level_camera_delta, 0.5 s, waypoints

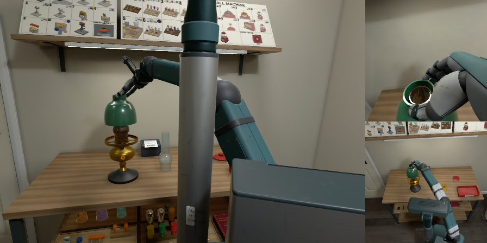R -271 106 923, -76 64 9, 12 1 99, 52, tips 15 13 124, 20 81 126, 4 80 125. Camera 504, 1 23 97, 100 -2 0

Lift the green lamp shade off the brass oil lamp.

R500376500500500500485t502519497i501488499m500494499
